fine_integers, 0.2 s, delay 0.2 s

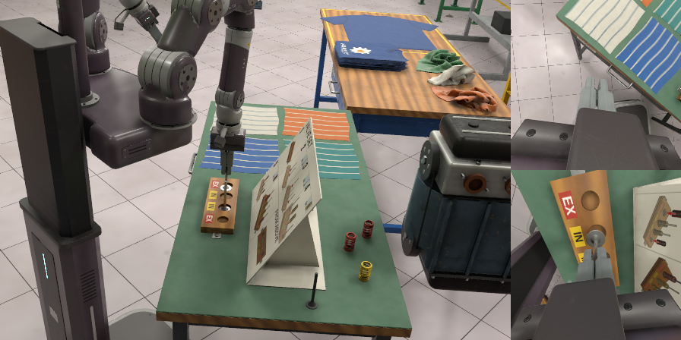R 303 -122 933, -1 0 -100, 70 -71 -1, 6. L 430 379 1157, 53 -14 -84, -26 -96 0, 6. Base. Camera -600 -1136 1732, 61 61 -51, 73 -68 6
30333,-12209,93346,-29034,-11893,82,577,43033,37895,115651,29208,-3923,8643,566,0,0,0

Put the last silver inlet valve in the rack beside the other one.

30308,-12160,92190,-29022,-11896,10,403,43022,37889,115655,29203,-3930,8642,337,-1,0,-1
